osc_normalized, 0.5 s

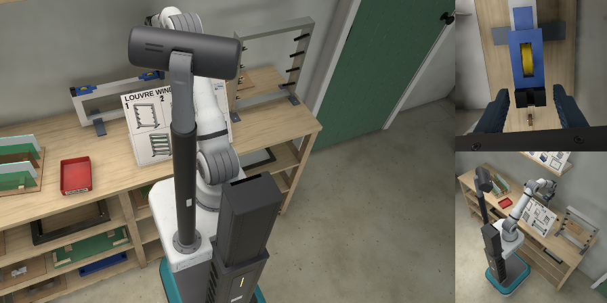R 675 13 206, 0 0 -100, 100 3 0, 52. Base. Camera -528 292 1202, 55 -30 -78, -39 -92 8

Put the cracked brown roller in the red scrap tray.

[-0.012, -0.234, 0.130, 0.000, 0.000, 0.000, 0.22, 0.000, 0.000, 0.000]
